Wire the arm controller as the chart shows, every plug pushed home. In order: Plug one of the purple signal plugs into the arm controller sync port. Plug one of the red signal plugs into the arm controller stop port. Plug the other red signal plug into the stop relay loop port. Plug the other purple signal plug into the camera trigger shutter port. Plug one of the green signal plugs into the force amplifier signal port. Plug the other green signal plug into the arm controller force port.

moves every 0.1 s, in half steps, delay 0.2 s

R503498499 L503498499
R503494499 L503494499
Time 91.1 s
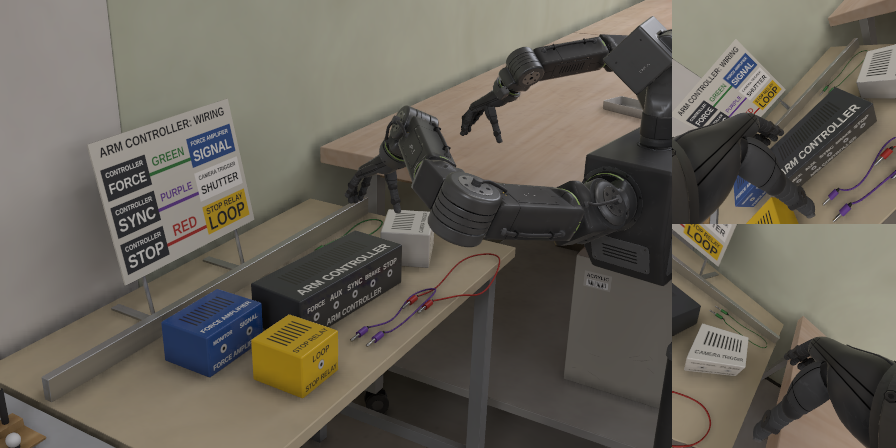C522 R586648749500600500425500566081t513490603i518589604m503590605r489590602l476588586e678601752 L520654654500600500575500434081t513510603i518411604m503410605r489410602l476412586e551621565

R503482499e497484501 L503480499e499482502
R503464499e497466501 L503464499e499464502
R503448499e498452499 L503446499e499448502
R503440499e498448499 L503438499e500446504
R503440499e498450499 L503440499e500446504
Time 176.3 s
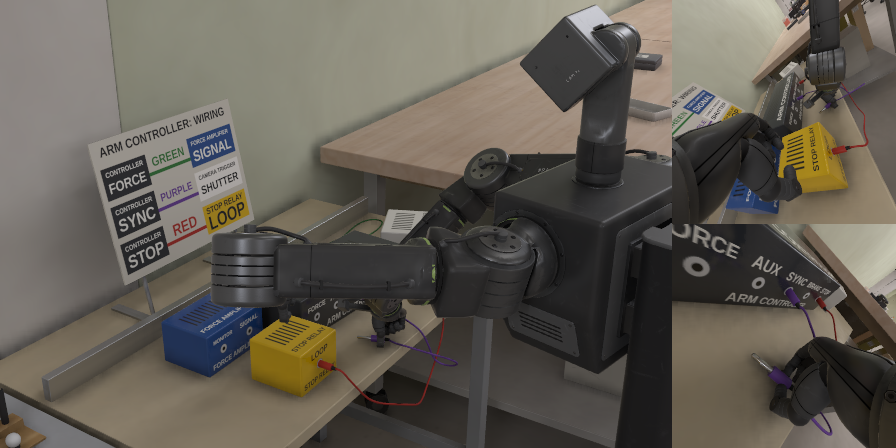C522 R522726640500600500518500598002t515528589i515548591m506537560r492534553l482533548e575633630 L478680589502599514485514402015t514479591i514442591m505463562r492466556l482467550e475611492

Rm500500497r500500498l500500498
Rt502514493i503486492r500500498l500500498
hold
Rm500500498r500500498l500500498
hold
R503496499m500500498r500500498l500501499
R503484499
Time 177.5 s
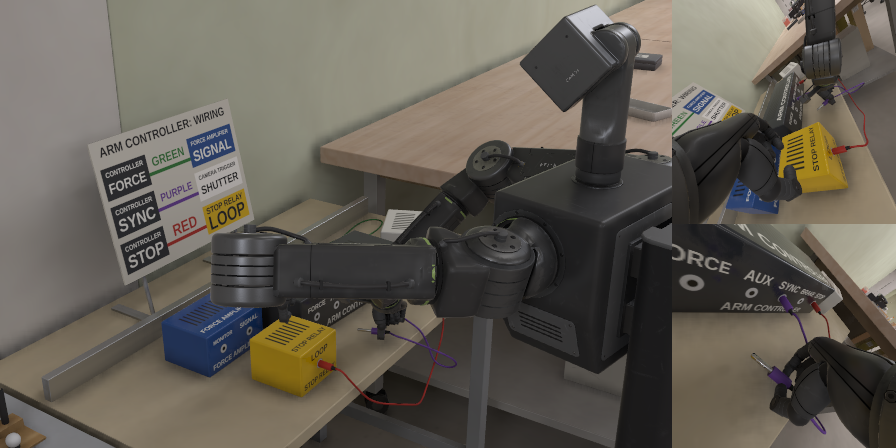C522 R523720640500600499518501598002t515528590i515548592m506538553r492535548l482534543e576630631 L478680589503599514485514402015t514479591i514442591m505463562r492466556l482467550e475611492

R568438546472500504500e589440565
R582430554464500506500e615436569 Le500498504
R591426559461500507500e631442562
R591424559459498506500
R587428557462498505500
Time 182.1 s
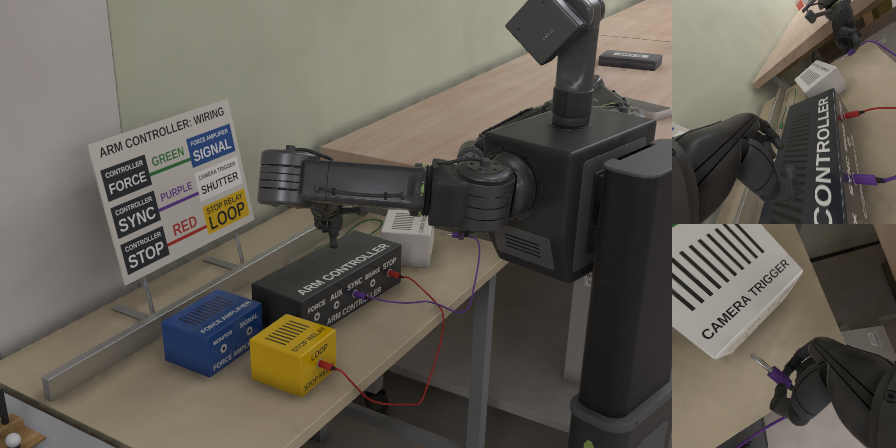C522 R575708728489576436513565575002t515528590i516548592m506538553r491536547l482535542e640620717 L500685678501599513496513401015t514479591i514442591m505463562r492466556l482467550e481615582

R518518501 L567522603502482501500e552542612
L568522604502484501500e561538609
L568520604503484499500e570538605
L567522603503484502500e581538602
R499498497 L567522603503484502500e594536600
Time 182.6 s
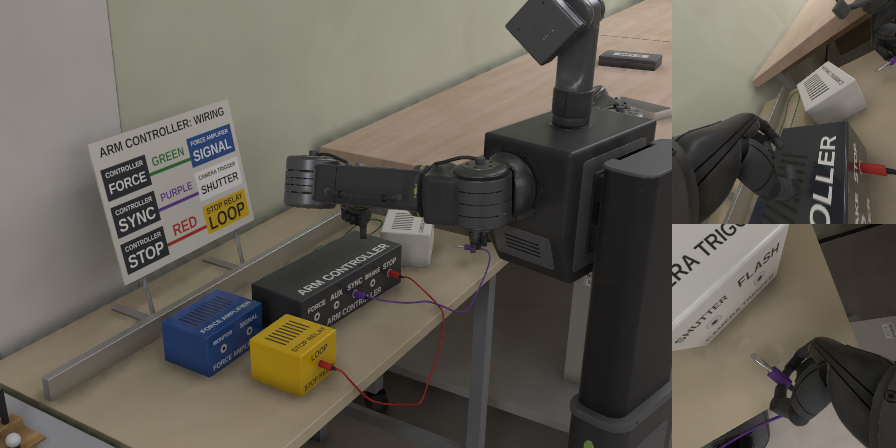C522 R582716729488571431513570570003t515528590i516548591m506538553r491536547l482535542e642625716 L514690702499599513509513401015t514479591i514442591m505463562r492466556l482467550e491625607

L565522602502484501500
L559518591502484501500e610546582
L552518577502486501500e607552562
L536520552e588550541
L523524532502494501500e571542526
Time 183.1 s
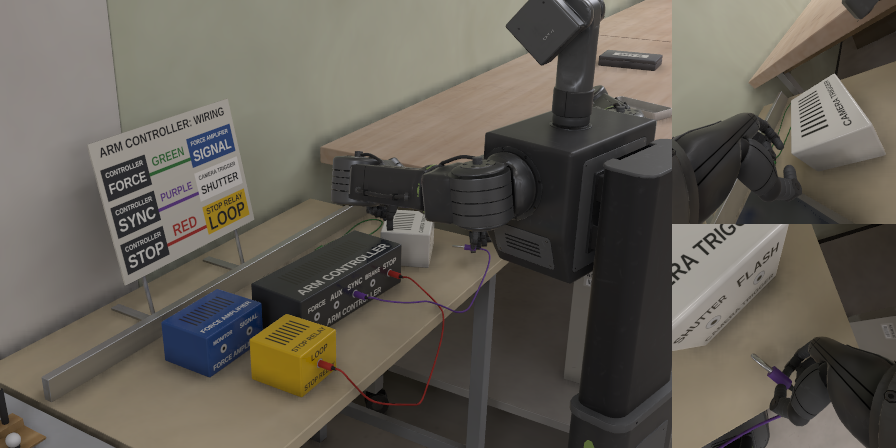C522 R582716729488571431513570570003t515527590i516548591m506538553r491536547l482535542e642625716 L529696726498599513520513403015t514479591i514442591m505463562r492466556l482467550e512633628

L510526515e548536513
L504528505
L501530498
L501526498
L500518496
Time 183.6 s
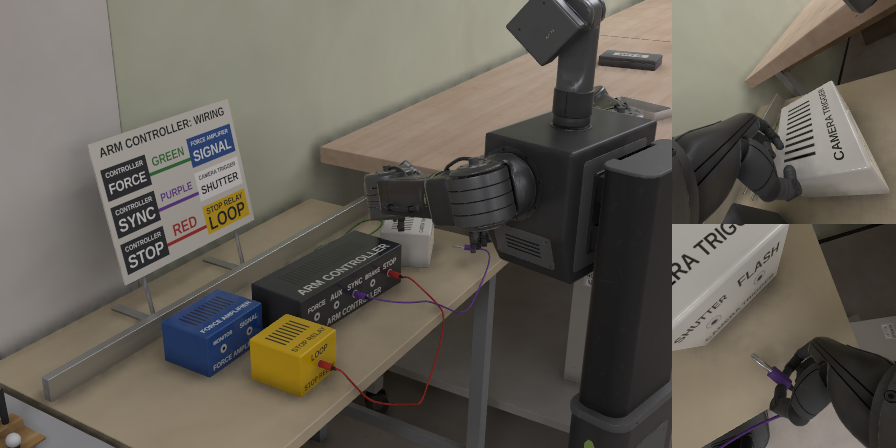C522 R582716729488571431513570570003t515527590i516548591m506538553r491536547l482535542e642625716 L535701734497599513525513404015t514479591i514442591m505463562r492466556l482467550e526642634

hold
hold
Lt501502503
Lt501503504
hold
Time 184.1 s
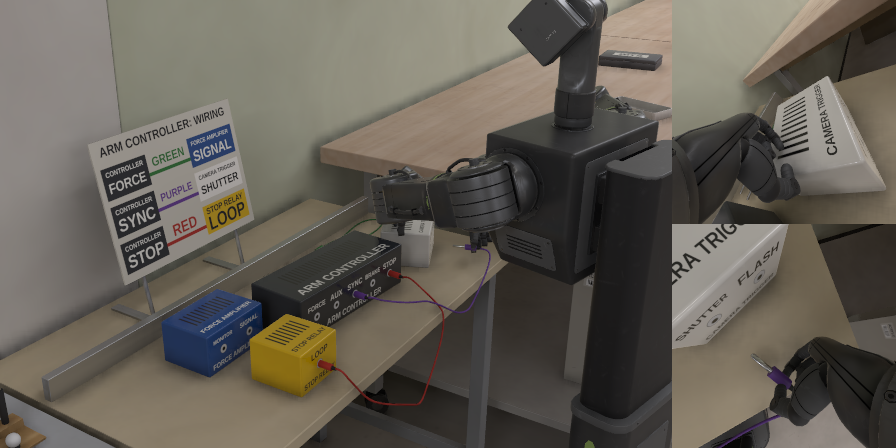C522 R582715729488571431513570570003t515527590i516548591m506538553r491536547l482535542e642626716 L535703734497599513525514404013t513478588i514442591m505463562r492466556l482467550e528643634

Lt502503505
R498500499 Lt502504505
R496500500t503514493i503487492
Lt502504505
Lt502505505
Lt502505506
hold
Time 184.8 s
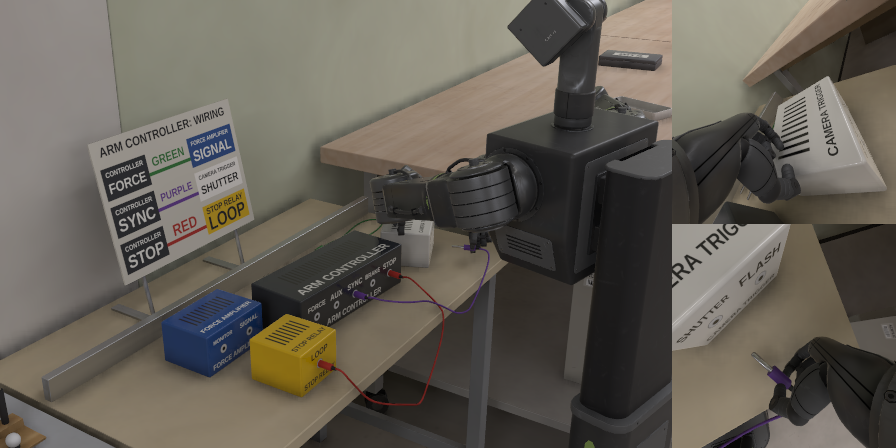C522 R581716729488571431513570570003t515527590i515548591m506538553r491536547l482535542e642626717 L535703734497599513525513404013t514478589i514442591m505463562r492466556l482467550e528643635

Lt503506506
R492498502e490496501
R481500505499498502500e477500503 Lt503507505
R468500507499496502500
R457500509500494500500
R455498508498494499500 Lt503508505
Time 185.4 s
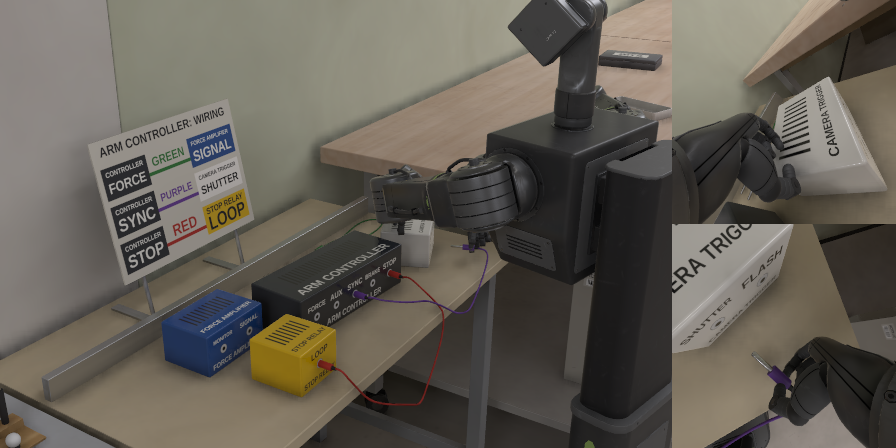C522 R580716729488571431512571570003t516527590i515548591m506538553r491536547l482535542e640625717 L535703734497599513525513404013t514478590i514442591m505463562r492466556l482467550e528643635

R464500506498494499500
R476502504
hold
R496500500502500501500 Lt503508505
hold
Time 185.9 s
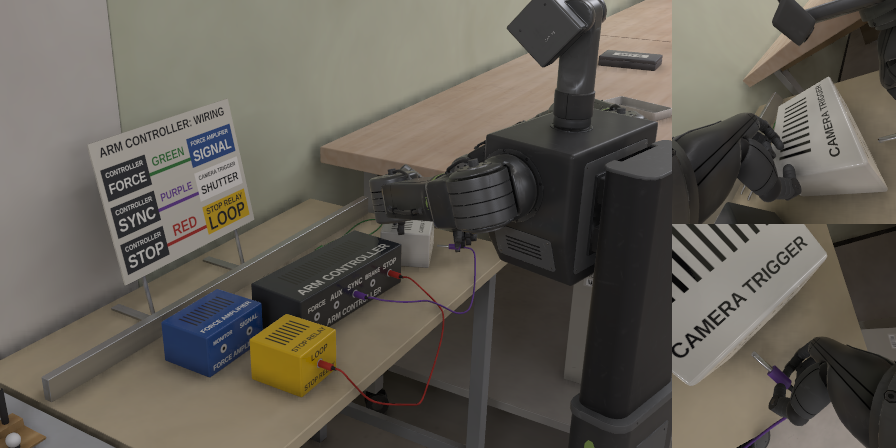C522 R572716731491570429510571569003t516527590i515548591m506538553r491536547l482535542e632627717 L535703734497599513525513404014t514478590i514442591m505463562r492466556l482467550e528643635

Lt503509504
hold
R495500501
R487500502500502500500
R482500503
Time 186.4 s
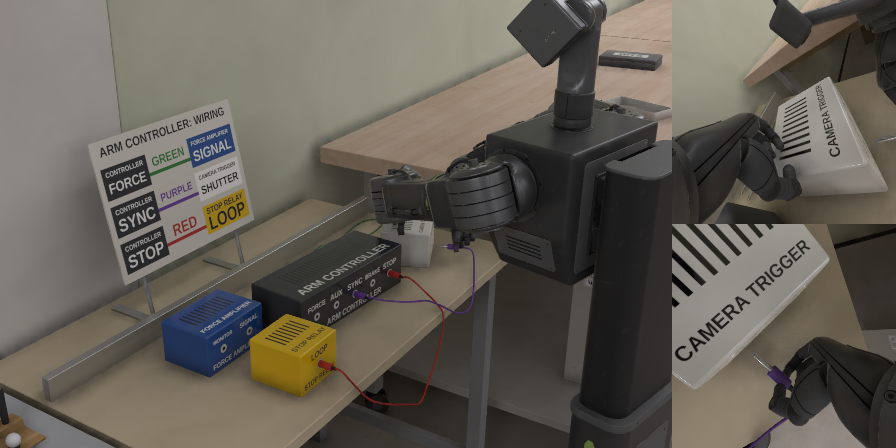C522 R572716731491570430509571570003t516527590i515548591m506538553r491536547l482535542e632627717 L535703734497599513525513404014t514479590i514442591m505463562r492466556l482467550e528643635

R482498503
R485498502 Lt503508504
R486500501 Lt502508503
R488500500
hold
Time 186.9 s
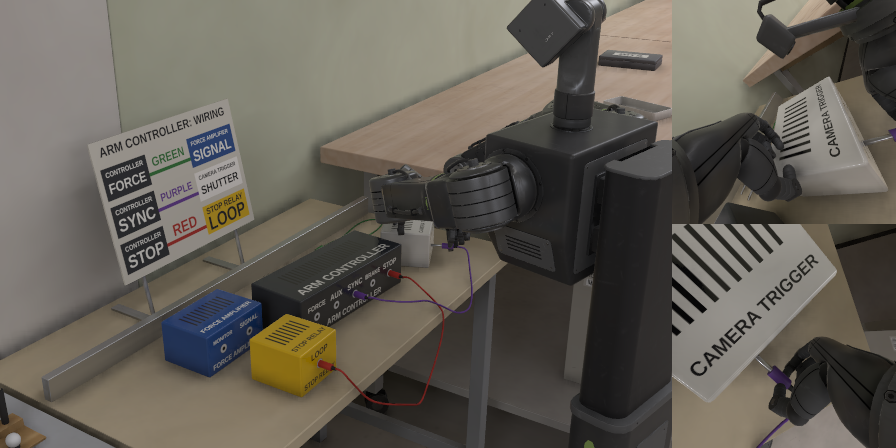C522 R568716732490570430510571570003t516527590i515548591m506538553r491536547l482535542e629628717 L535703734497599513525513404014t514479590i514442591m505463562r492466556l482467550e528643635

hold
R498500499
Lt502507503
hold
R496500500 Lt502506503
R490498501502500501500 Lt502506503
R483498501 Lt502506502
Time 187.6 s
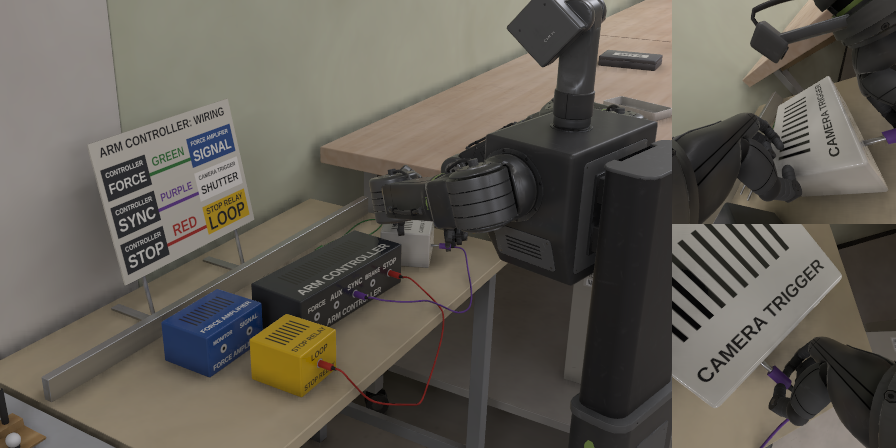C522 R567716732490570430510571570003t516527590i515548591m506538553r491536547l482535542e627629716 L535703734497599513525513404015t514479588i514442591m505463562r492466556l482467550e528643635

R477498503
R478500501 Lt503505502
R486500501 Lt503506502
hold
Lt503507502
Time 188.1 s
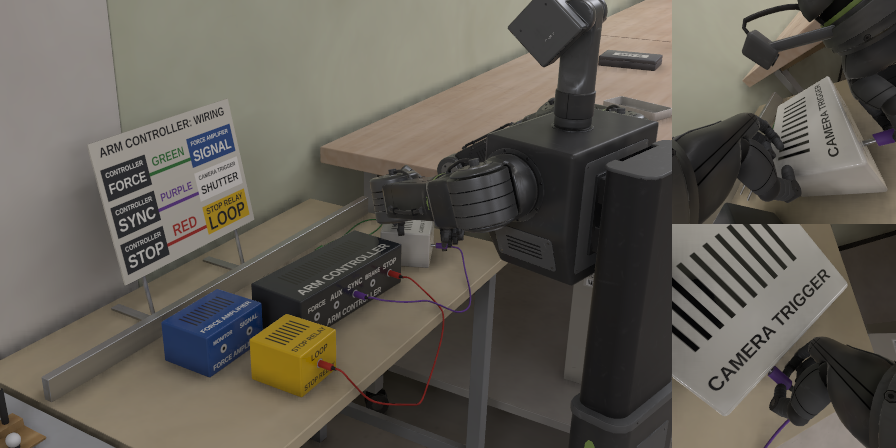C522 R564716733490571430510571570003t514527590i515548591m506538553r491536547l482535542e625629716 L535703734497599513525513404014t513479588i514442591m505463562r492466556l482467550e528643635

R491498499 Lt503508502
hold
R491498499500500500500t501507497i501493496 Lt503509501
Rt501500500i500499500 Lt504509501
Rt500499500i500501500
Rt501499500i500501500
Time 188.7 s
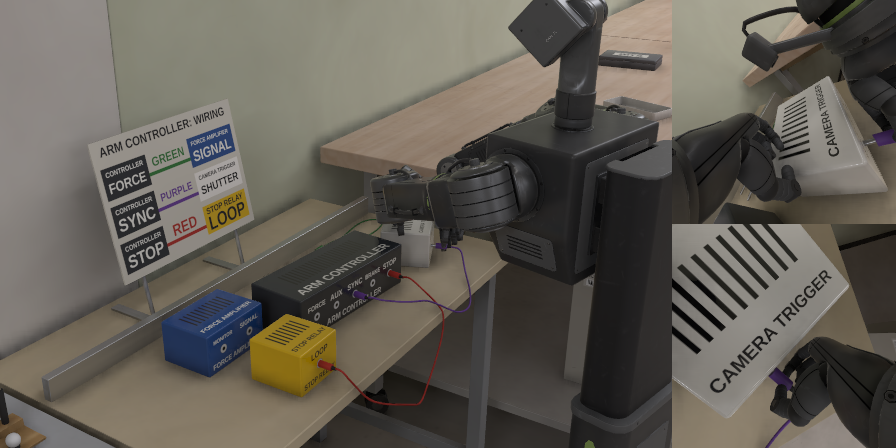C522 R564716733489571430510571570003t513527590i515548591m506538553r491536547l482535542e624630716 L535703734497599513525513404015t513479588i514442591m505463562r492466556l482467550e528643635

Rt501498499i500502499 Lt505508502
Rt501497500i500502499
Rt500497500i500503499
Rt500499500i500502500
R508498498t500501500i499503501m500499504r500498502l500499503 Lt505509501
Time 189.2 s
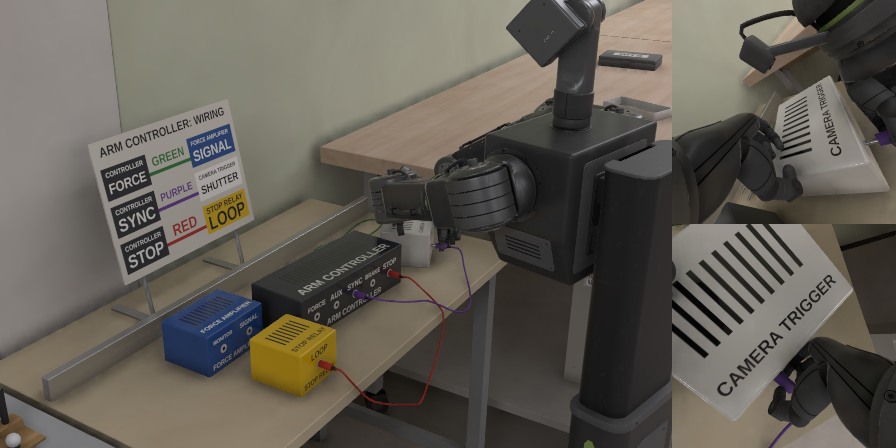C522 R563716733490571430510571570008t514524590i515551591m506538553r491536547l482535542e624630716 L534703734497599513525513404015t515480588i514442591m505463562r492466556l482467550e528643635

R519498495501502498500m500500505r500499502
R529498494499504497500m500500505r500498505l501498505
R532498493499504497500m499500505r500499503l500499502 Lt505509502
R526498495499502497500m499499504
Rm500499504r500500502l500500501 Lt504509502
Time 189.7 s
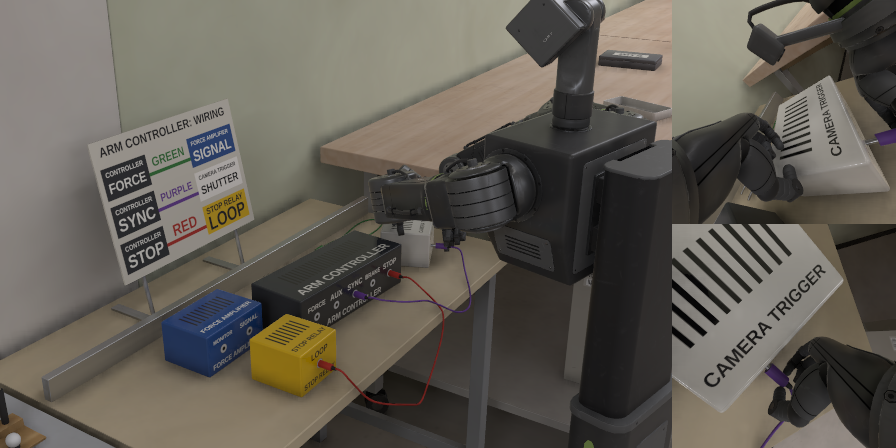C522 R567716732489571430512571570009t514524590i515554592m506537558r491534551l482533546e627629716 L534703734497599513525513404015t515480588i514442591m505463562r492466556l482467550e528643635

Rm500500502
hold
Rt501505500i501495500r500500503l501500503 Lt503508501
hold
Rt500504500i500495500
Ri500496500
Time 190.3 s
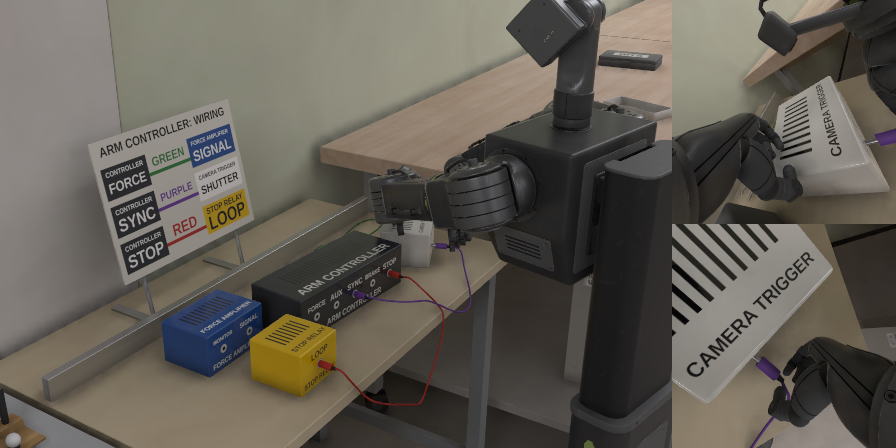C522 R569716732490571430513571570008t514525590i515554592m505537562r491534554l482533548e629628717 L534703734497599513525513404015t515480589i514442591m505463562r492466556l482467550e528643635

hold
Rt500501500
Rt500498500
Rt500503498i501495497m500500499r500500499l500500499
Rt500501500i500497500m500500501l500500499
Rt500505501i501495500m500500501l500499500
R498498499t500504501i500501501m500500501
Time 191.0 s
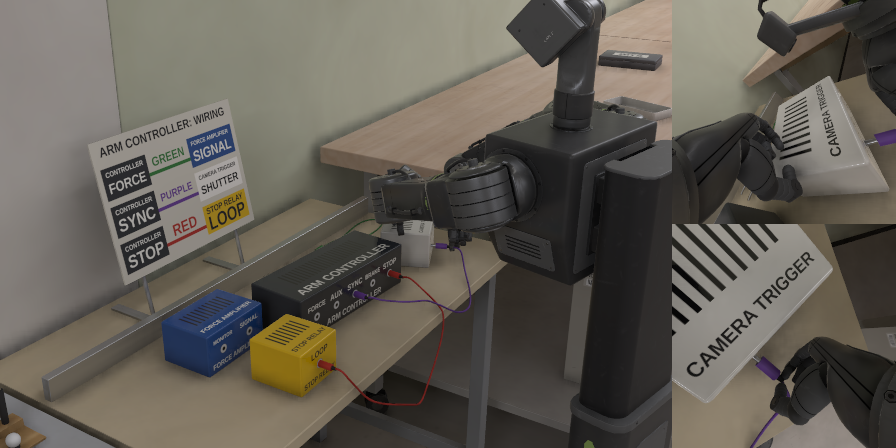C522 R569716732490571430513571570001t515529590i515547592m505537562r492534556l482533550e629628717 L534703734497599513525513404015t514480588i514442591m505463562r492466556l482467550e528643635

R496498500t500505500r500500501
R493500500t501506496i501493496m500500499r500499500l500501500
R488500500t503513492i503485491m500500497r500500498l501501498
R486500501t504519486i505480485e478500498
R483498501t504520486i505480485m500500497r500500497l501500498
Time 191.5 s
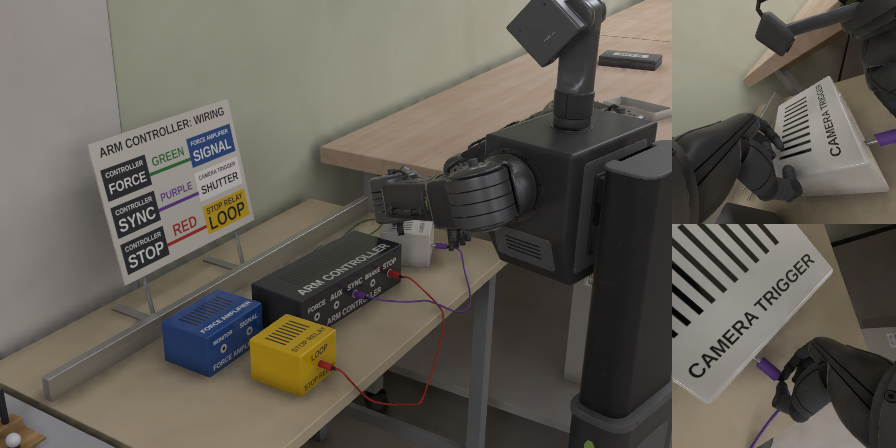C522 R569715732490571430513571570000t513531591i516547592m505537562r492534555l482532550e629628717 L535703734497599513525513404015t514480588i514442591m505463562r492466556l482467550e528643635

R480498502m500500497l500500498
R476498502r500500498
R473498502m500500497r500500498l500500498
R473498502r500500498
R470498503m500500497r500500498l501501498 Lt504509502
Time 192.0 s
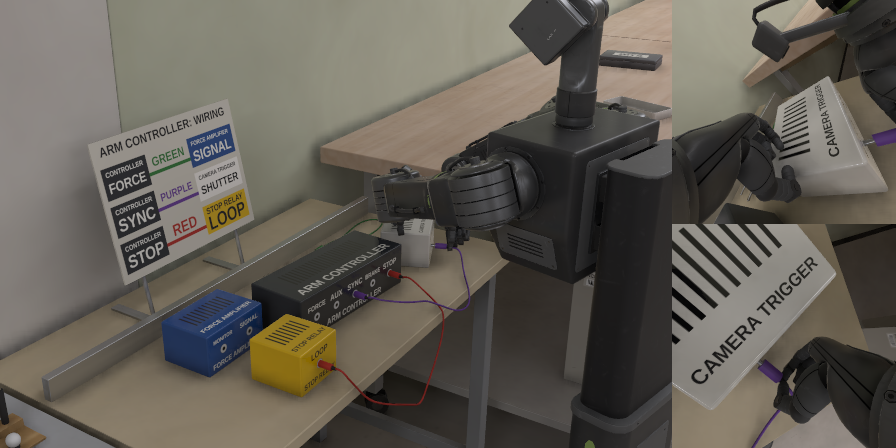C522 R568716732489571430513571570000t512532590i516545592m505537558r492534552l482533547e626628716 L535703734496599513524513404015t513479588i514442591m505463562r492466556l482467550e529643635

R467496504r500500498
R468496502i505480484m500500498r500501498l500501498
R471496501
R479498499
R489498498m500501499r500501499l500501499 Lt505508501
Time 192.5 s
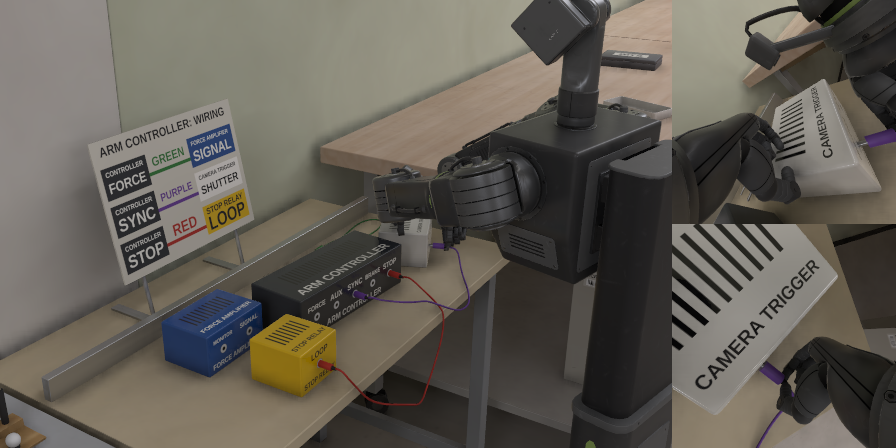C522 R565716733489571430514571569000t509532590i516545592m505537554r492534549l482534544e623629716 L535703734496599513524513404015t512480589i514442591m505463562r492466556l482467550e528643635

R500498496
R505498496
R508498495
Rr499501499
hold
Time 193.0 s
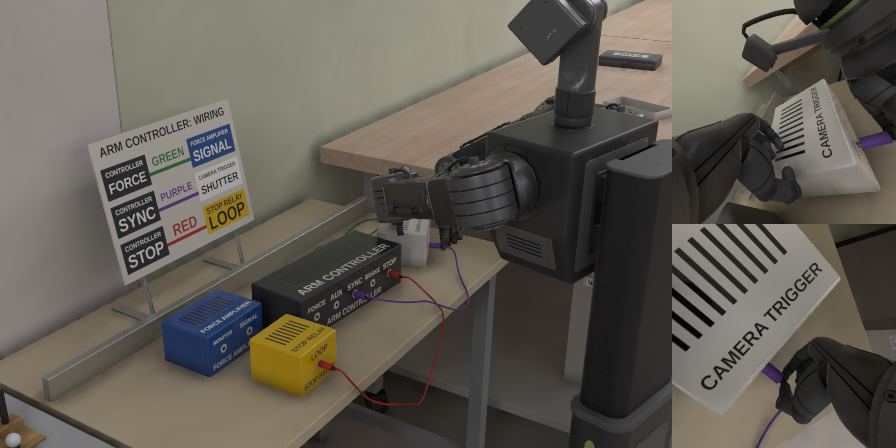C522 R564716733489571430513571570000t510532590i516544592m505538553r492535548l482535543e623629716 L534703734497599513525513404016t513481589i514442591m505463562r492466556l482467550e528643635

Lt504507501
hold
hold
hold
hold
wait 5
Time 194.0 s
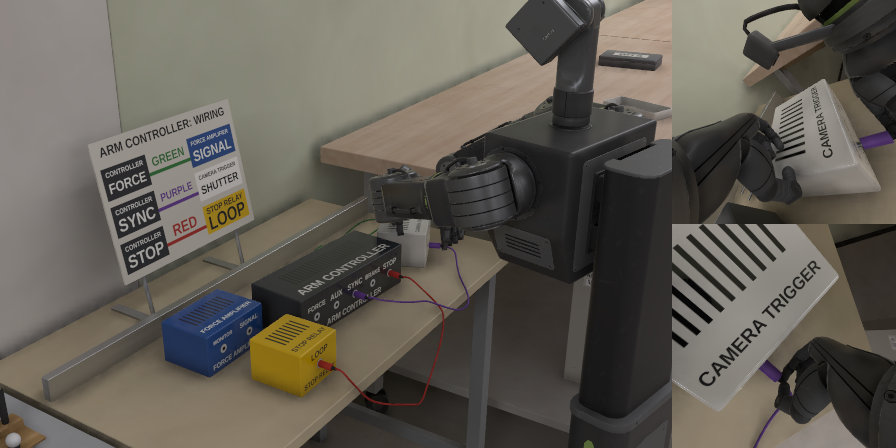C522 R565716733490571430513571570000t511532590i516544592m505538553r491536547l482535543e625628716 L534703734497599513525513404016t513481589i514442591m505463562r492466556l482467550e528643635

Rt506520487
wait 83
R502500497 L503502495
R500500496 L502492497504498500500
L503490502506498501500
L505492508508496502500
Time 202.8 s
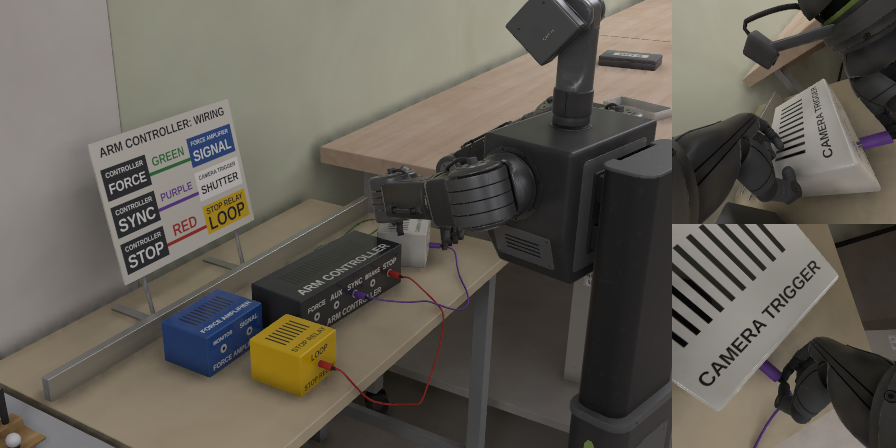C522 R565716733490571430513571570000t511532590i516544592m505538553r491536547l482535543e625628716 L534703734497599512525513404016t514481589i514442591m505463562r492466556l482467550e528643635

L505502508t499499500
L503512502t497494500
L501520498t497492500
L498526499t498491499
L496526500t499492500
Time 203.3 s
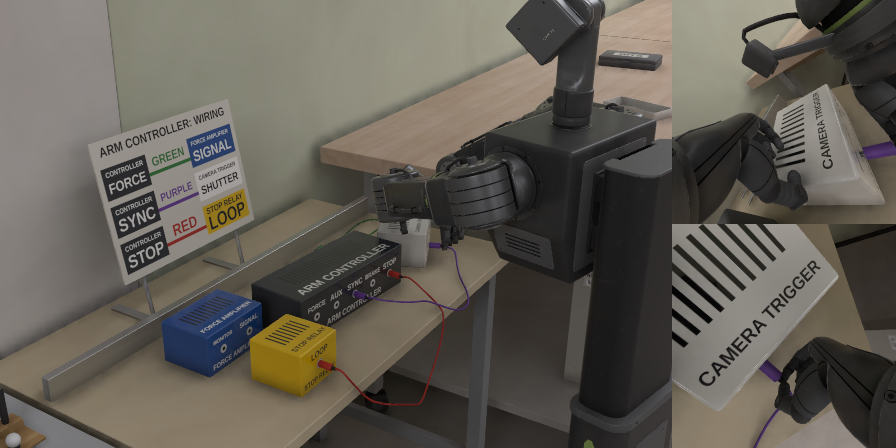C522 R565715733489571430513570570000t511532590i516544592m505538553r491536547l482535543e625628716 L536702736496599516526516405022t516486590i514442591m505463562r492466556l482467550e530643635

Lt499492500
L492524502
Lt499493501
hold
R496502500
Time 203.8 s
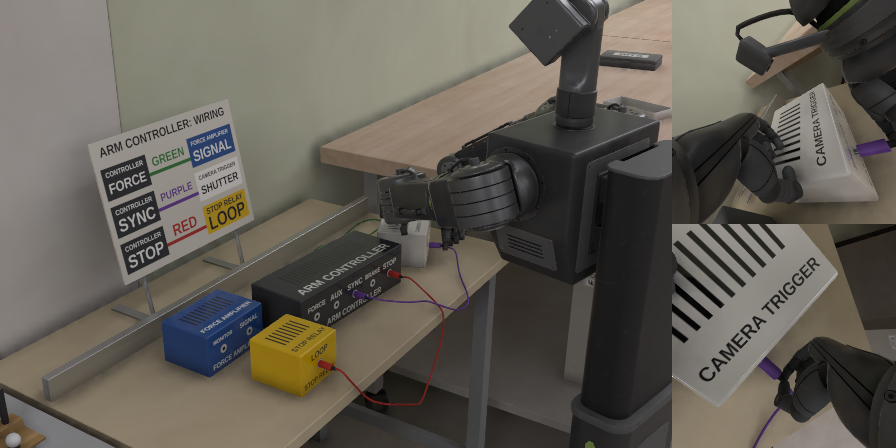C522 R565715732489571430513571570000t512534590i516544592m505538553r491536547l482535543e624629716 L536703736496599515526516405016t514481588i514442591m505463562r492466556l482467550e532644636

R493500500
R487500502 Lt499494501
R483500501
R479500504
R476502504500500500500 Lt500495502
R475502503 Lt501496502
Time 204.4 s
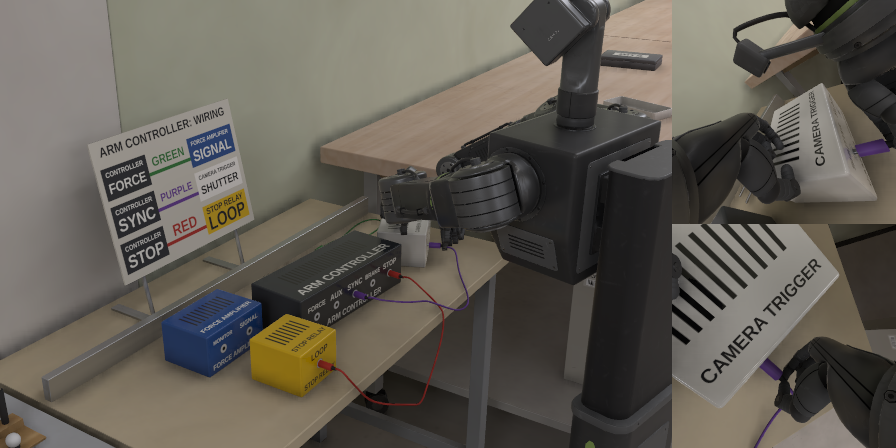C522 R565715732489571430513571570000t512533590i516545592m505538553r491536547l482535543e623629716 L537703736496599515526516405013t513478588i514442591m505463562r492466556l482467550e532644636

R473502502
R474500505
R476500504 Lt501497502
Ri505480482
R489498507t507514493i504484485 Lt501500503
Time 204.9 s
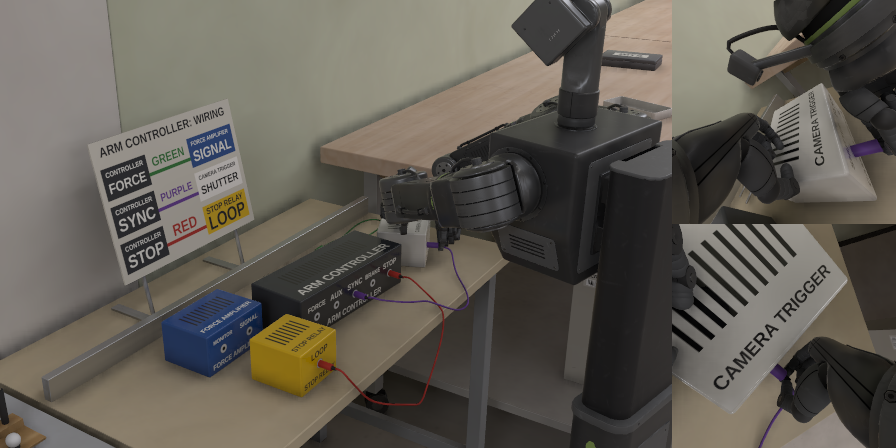C522 R562716732490571430513571569000t510537587i516542592m505538553r491536547l482535543e621630715 L536703736495599515526516405012t513476588i514442591m505463562r492466556l482467550e532644636

R497498505t508513494 Lt502502503
R504498505i504486488 Lt502503504
R508498502t508513494 Lt502504504
R507498504 Lt501505505
Lt500506505
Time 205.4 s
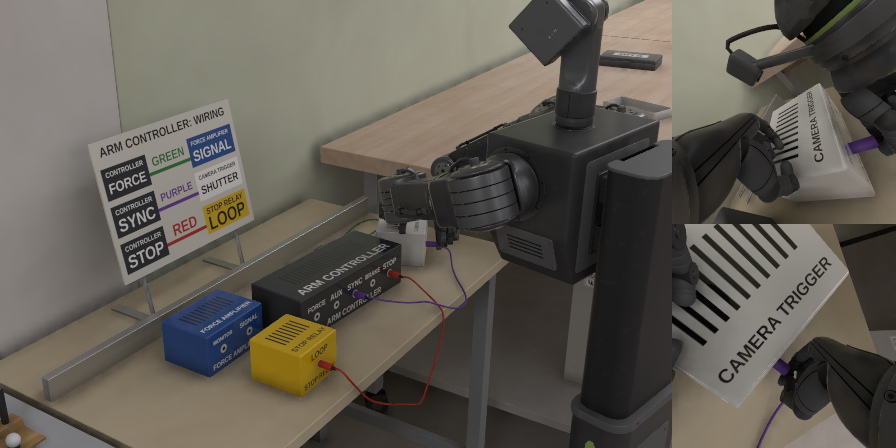C522 R562716732490571430513571570000t510540585i517537589m505538553r491536547l482535543e621630715 L536703736496599515526516405010t514475588i514442591m505463562r492466556l482467550e532644636

Lt500507506
Lt500508506
Lt500508506
R500500500500500500500 Lt499509506
Lt499510507
Lt499510507
Lt500511507
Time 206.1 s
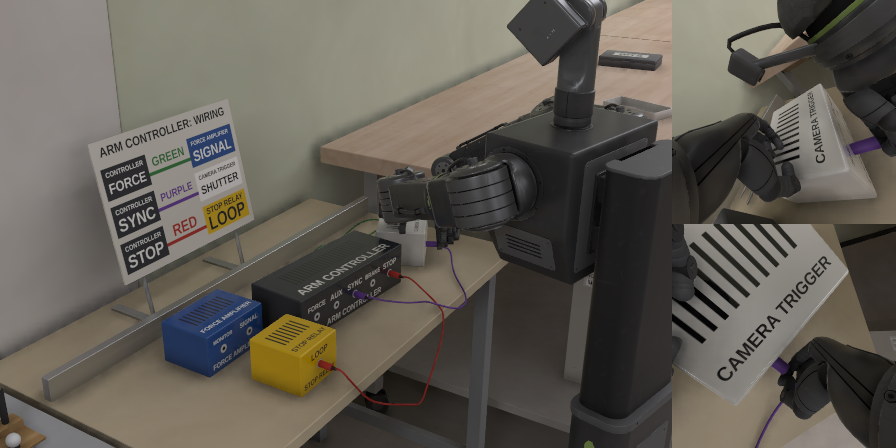C522 R562716732490571430513571570000t510541585i517537589m505538553r491536547l482535543e622630716 L536703736496599515526516405011t514476589i514442591m505463562r492466556l482467550e532644636

Rt507513492 Lt500512506
Rt506508496i502492492m500500501r500500501l500500501
Rt503495503i499506500m500498503r500499503l501498502 Lt500513506
Rt503484506i497518503m500499506r501498507l501497505
Rt504481505i497521503m500500508r500499504l500499504 Lt500513505
Rt503481504i497521503l500500503
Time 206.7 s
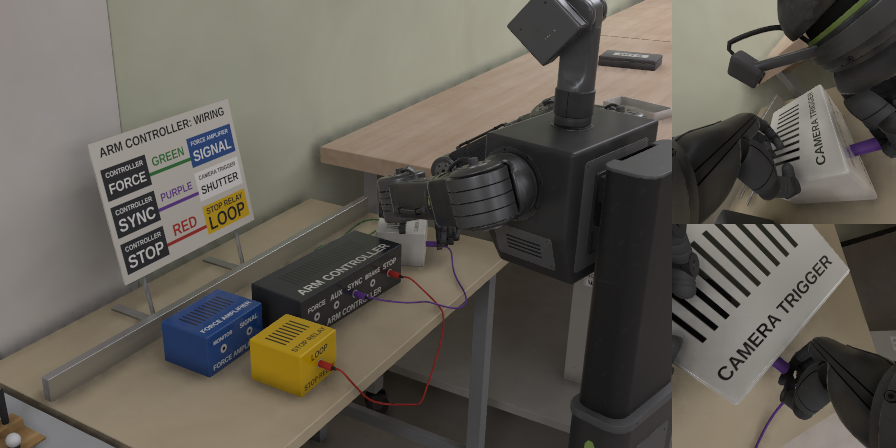C522 R562716732490571430513571569000t510540585i517539588m506536555r491535549l482534544e622630716 L536703737496599515526516405012t514477589i514442591m505463562r492466556l482467550e532643636

Rt503490501i499509500m500500504r500500502l500500501
Rt501497500i500502500l500500501 Lt501513504
Rt501500500i500498500l500500501 L496522495
R503490511r500500502l500500501 L497508493t502513504
R511476525502500501500 L498488492t502513503
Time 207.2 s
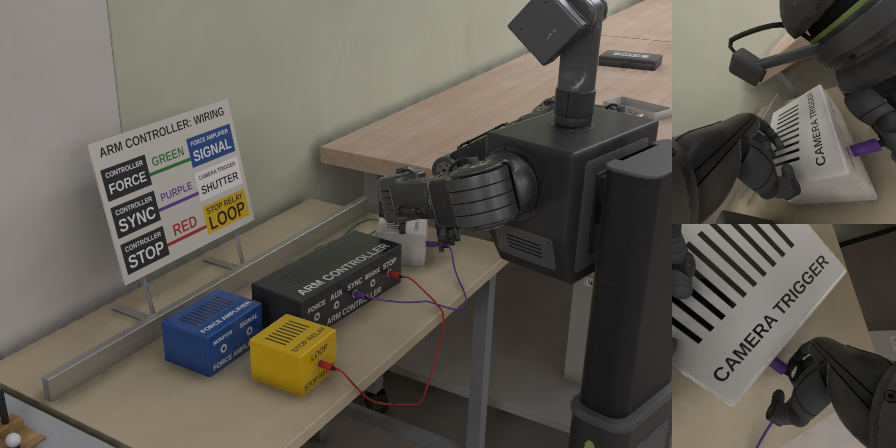C522 R562716732490571430513571570015t514520590i514560591m506536562r492534554l482533548e622630716 L536703737496599515526516405013t514478589i514442591m505463562r492466556l482467550e532643636

R511464528505492503500l501500501 L496466484504502500500
R509458517508482507500 L491446472503504499500t501510501
R504458505513472510500 L472448446502510501500t499497499
R501462498513466513500 L451470422497516501500t499491499e397484438
R499466497515462514500 L434488404497520501500t499491499e390488423
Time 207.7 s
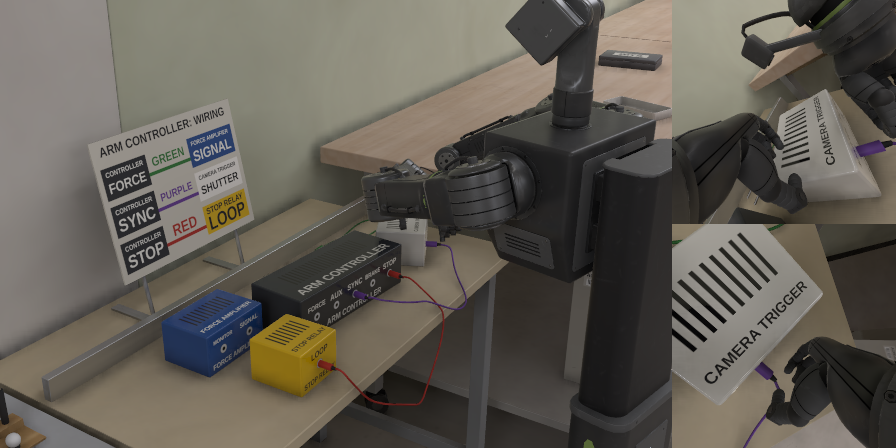C522 R564710737493573432506569572014t514521590i514558591m506536562r492534556l482533550e625627716 L534697734496599516525516405025t516490592i514442591m505463562r492466556l482467550e525642633

R498466496517460515500 L427498396496522500500t499494499e396490412
R499466495517460515500 L426500393494522499500e405484406
R500466496517460515500 L427500391494522499500
R500466496515460514500 L427500391493522500500
R500466496515460514500 L426500390493522500500
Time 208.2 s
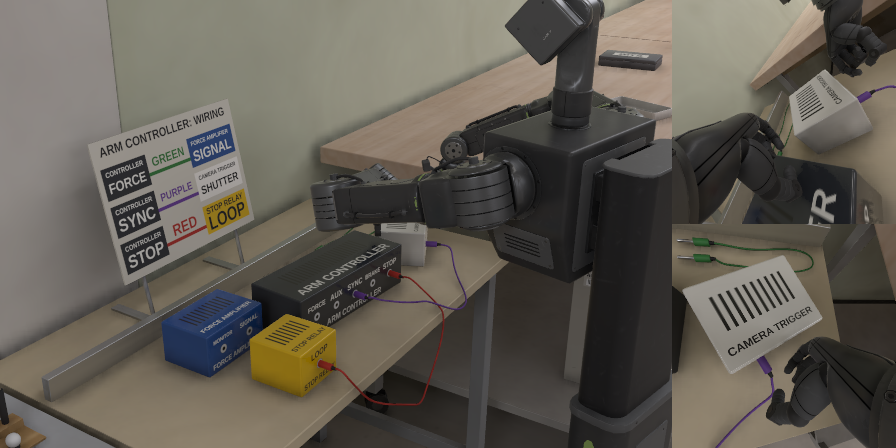C522 R564702737504581441476558578014t514521590i514558591m506536562r492534556l482533550e631622717 L520695714497599515510515402015t514480590i514442591m505463562r492466556l482467550e501639616

R499466495515462514500 L425500392494524499500
R499466495517462515500e523484500 L425500392496524500500e451462406
R499466495517460515500e523484500 L426500393496522500500
R501466494517460515500 L426498393496522500500
R501468494514460515500 L426498393494522499500
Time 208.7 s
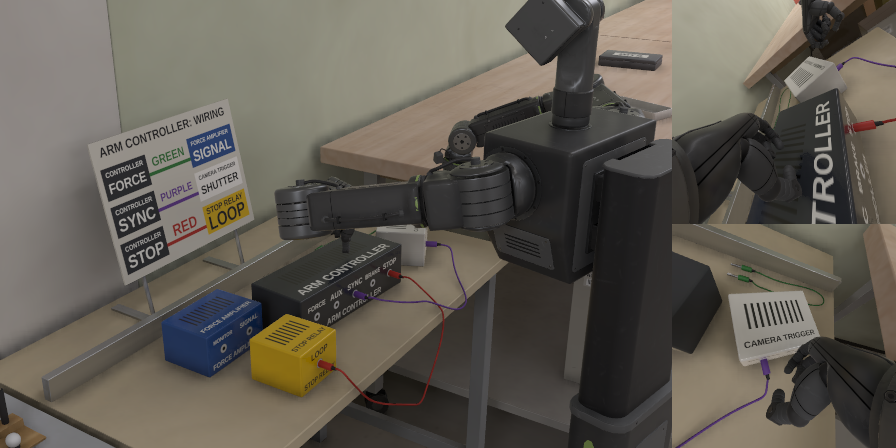C522 R564695737511588454447544573014t514521590i514558591m506536562r492534556l482533550e638618717 L503695690499599511492511401015t514480590i514442591m505463562r492466556l482467550e486634594

R501468494514460515500 L426500393494522499500
R501468494515460514500 L426500393495522501500
R501468494517462515500 L426500393495522501500
R501470491517462515500 L426500393496524500500
R502470492517460515500 L428500394496524500500
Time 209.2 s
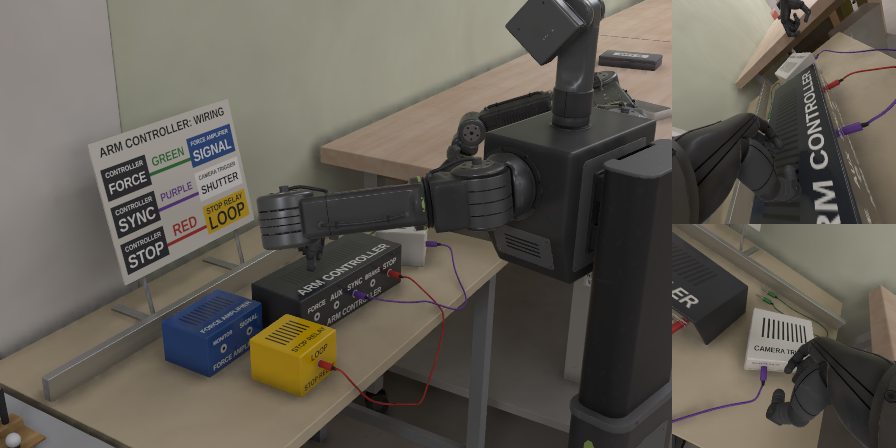C522 R564688737513595470422528556014t514521590i514558591m506536562r492534556l482533550e645616717 L486695667500600508476508403015t514480590i514442591m505463562r492466556l482467550e481629573

R503472490515460514500 L428498394496522500500
R503474490515460514500 L428498394496522500500e507498446
R503476488514460515500 L428500394496522500500
R503480483514460515500 L427500396496522500500
R503486479515464514500e520498493 L431498401495522501500
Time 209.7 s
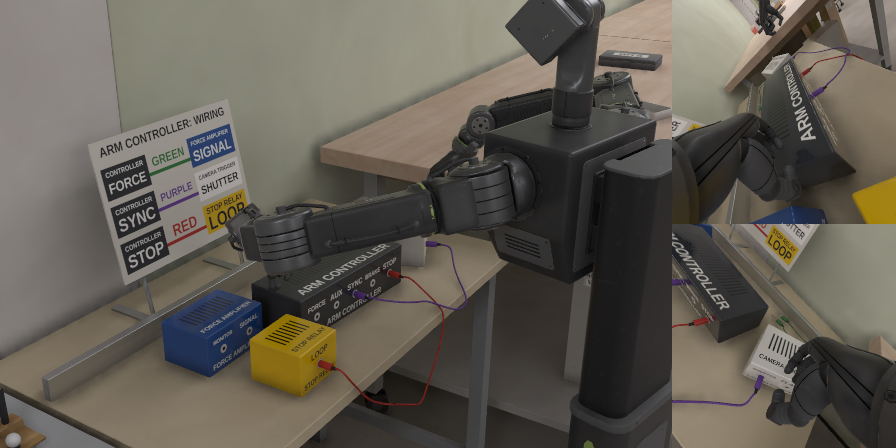C522 R564682736509599486406513532014t514521590i514558591m506536562r492534556l482533550e651616715 L469696644501600505460504409015t514480590i514442591m505463562r492466556l482467550e482630556

R504492474515466514500 L437498406495520501500
R504496477512472512500 L451498426496516500500
R504498481508478507500 L464500443497512501500
R502500489504488505500 L479498469
L490498485
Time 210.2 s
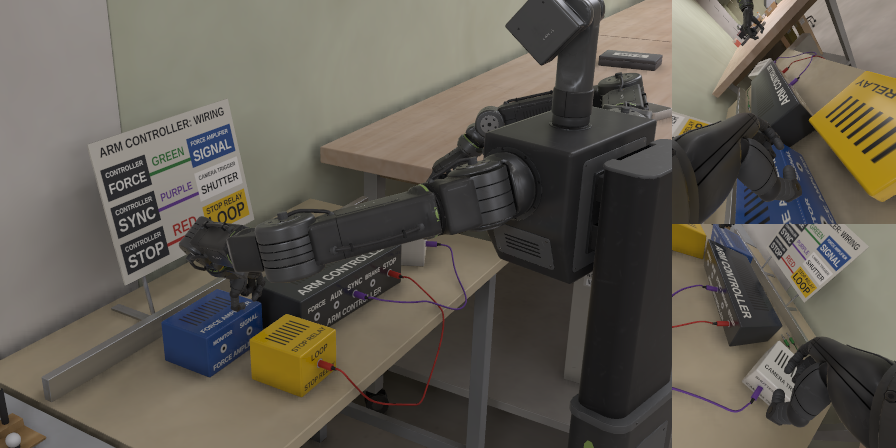C522 R564680732501600499400501506014t514521590i514558591m506536562r492534556l482533550e656617714 L455696624501600502447502415015t514480590i514442591m505463562r492466556l482467550e483630549

hold
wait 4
R504498498 L501498498
hold
hold
hold
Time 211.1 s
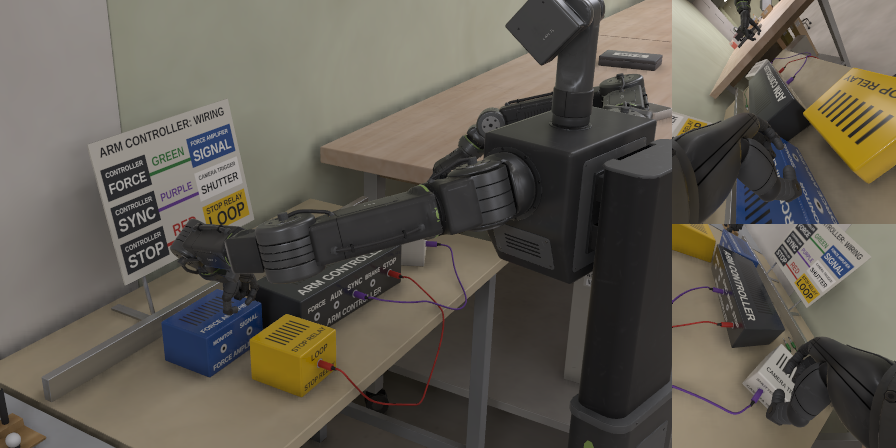C522 R564680731499600500400499503014t514521590i514558591m506536562r492534556l482533550e657617714 L453696621500600501445501416015t514480590i514442591m505463562r492466556l482467550e483630549

L497516501498500499500
L495532504
L495542504497500501500
L498540503
L500536500
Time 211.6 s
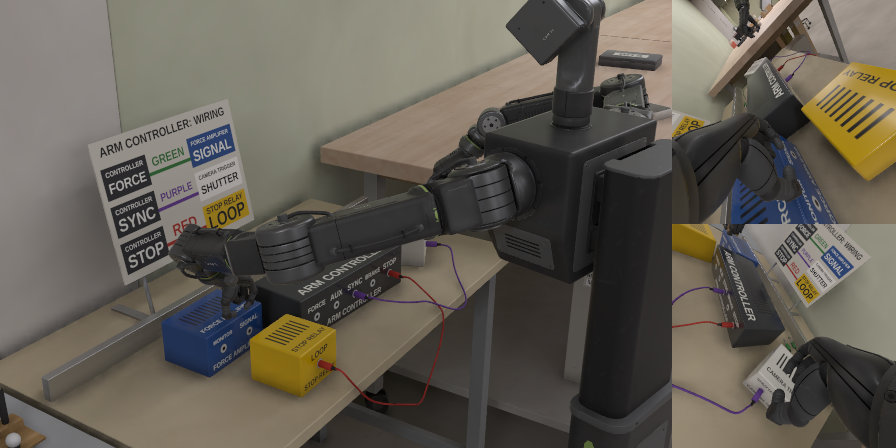C522 R564680731499600500400499503014t514521590i514558591m506536562r492534556l482533550e657617713 L452699621501600500445501416015t514480590i514442591m505463562r492466556l482467550e483631551

L500532500
L493522503
L487512506e498506527
L484504511e495502532
L480500514
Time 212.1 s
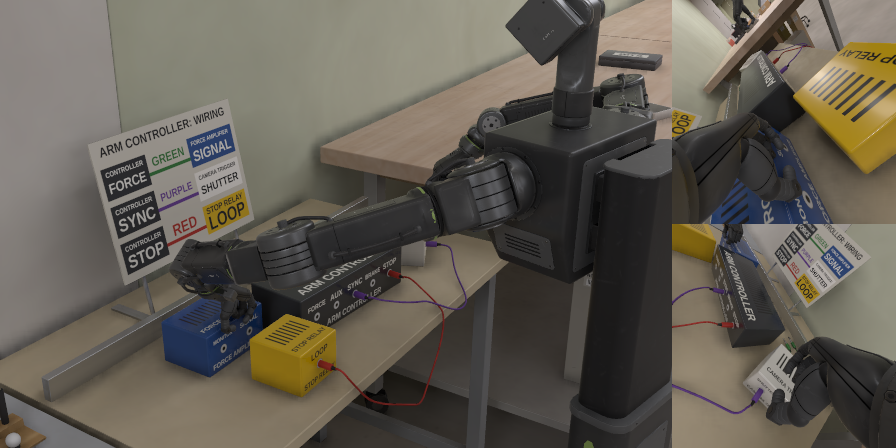C522 R564680731499600500400499503014t514521590i514558591m506536562r492534556l482533550e658617713 L451707622501600500445500416015t514480590i514442591m505463562r492466556l482467550e483635555

L476502516
L471502518i499502499r500500499
L468502518t496496499i500505498m500500498r500500498l500500498
L470502519t496494498i500507497m500500497r500500497
L470502519t496495499i500504499l501500498
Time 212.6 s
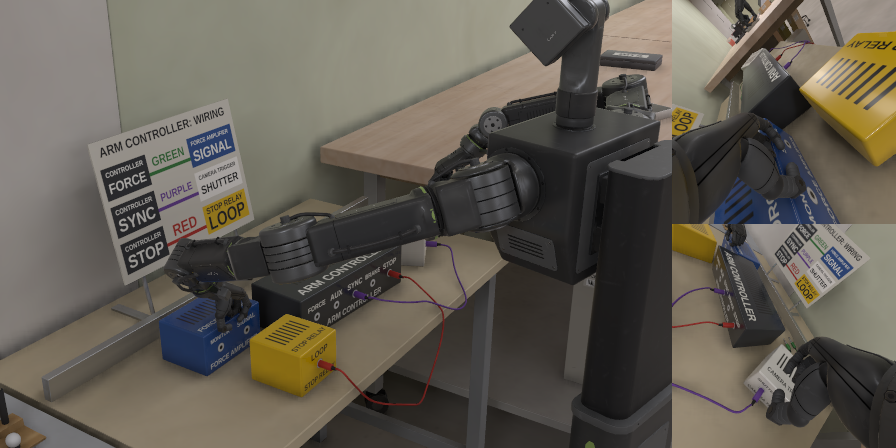C522 R565679730499600500400499503014t514521590i514558591m506536562r492534556l482533550e657617714 L447707624500600500445500417013t519479590i516444591m505463562r492466556l482467550e483636561

L471502518t496496499i499501500m500500497r500500498l501500498
L478502513t496498500i499499501r500500498
Lt495500500i498498501m500500497r500500498l500500498
Li498498501
Lt495501500i498498501m500500499r500499499
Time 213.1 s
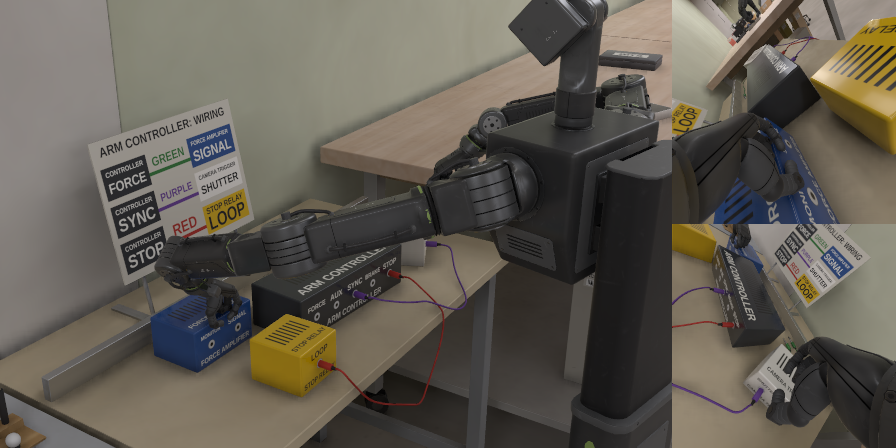C522 R565680731499600500400499503014t514521590i514558591m506536562r492534556l482533550e657617714 L443707627500600500445500417009t519476589i516446590m505463558r492466552l483467547e483638569

Lt496501501i498497501m500501501r500499500l500500501
L496500502i499497501m500500501r500499501
L500492500t496502501i499496501m500500502r500500502
L507480497r500501502l500500502
L513460494m500500504r500501503l500500502
L522444490i499498501m500500504r500500502l500500502
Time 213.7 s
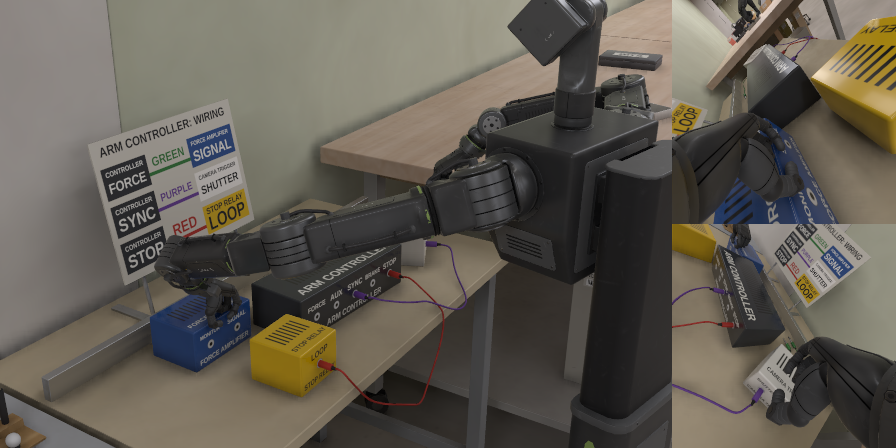C522 R564680731499600500400499503014t514521590i514558591m506536562r492534556l482533550e657617714 L443707627500600500445500417012t518478590i516445591m505463558r492466552l482467547e483638568

L547448479t498501500r500500502
R505498496 L571462470500498500500m500500501l500500501
L587478468501496498500e513470412
L587486468l500500501
L571490475
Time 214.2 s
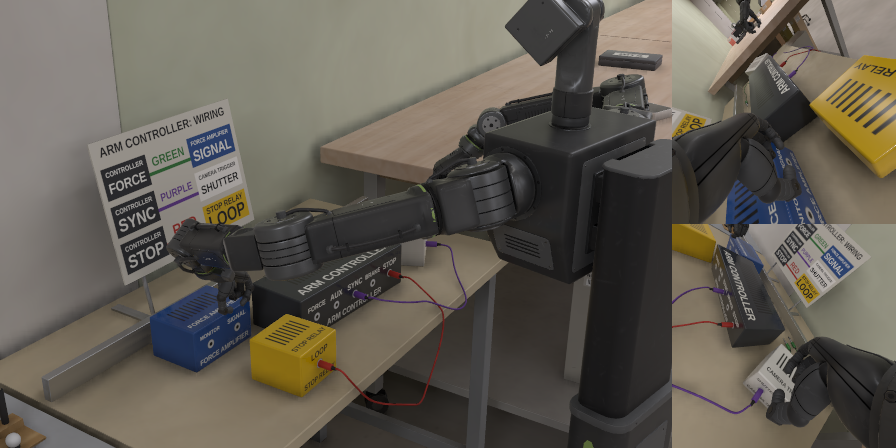C522 R564680731499600500400499503014t514521590i514558591m506536562r492534556l482533550e658617713 L452697624499600499446499416015t514479591i514442592m505463562r492466555l482467549e482632555

L551494481
L529496490
hold
L507498497
hold
